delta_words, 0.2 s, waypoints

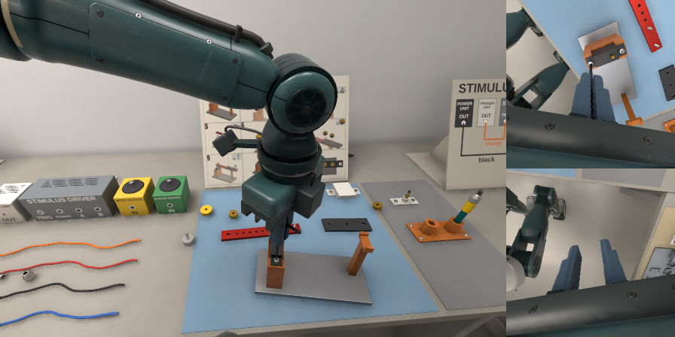R 380 221 102, 0 100 -1, 92 0 39, 26. L 39 284 216, 0 100 0, 66 0 75, 3. Base. Head -6 37. Camera 1301, 0 60 80, 100 0 0

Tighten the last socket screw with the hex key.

R right 0 L down 1 ccw 10 close 3 B500500500 E500500
